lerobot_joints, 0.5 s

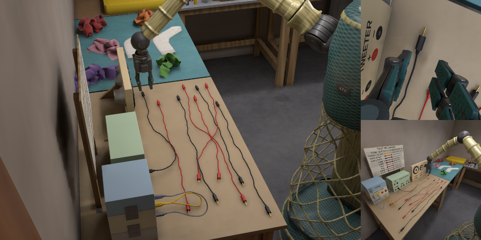R joints 144 49 -16 84 -36 -48 93, 635 -774 80, -1 0 -100, -93 38 1, 40. Torso joints 622. Base. Camera 1555 803 1193, -47 -66 -59, -80 60 -3
{"j1.pos": 143.9, "j2.pos": 49.2, "j3.pos": -15.9, "j4.pos": 84.3, "j5.pos": -36.2, "j6.pos": -47.8, "j7.pos": 92.6, "grip.pos": 36, "t1.pos": 621.7, "forward.pos": 0.0, "left.pos": 0.0, "turn_left.pos": 0.0}

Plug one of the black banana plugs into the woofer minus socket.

{"j1.pos": 143.1, "j2.pos": 49.0, "j3.pos": -16.1, "j4.pos": 84.4, "j5.pos": -36.1, "j6.pos": -46.5, "j7.pos": 93.1, "grip.pos": 36, "t1.pos": 621.8, "forward.pos": 0.0, "left.pos": 0.0, "turn_left.pos": 0.0}
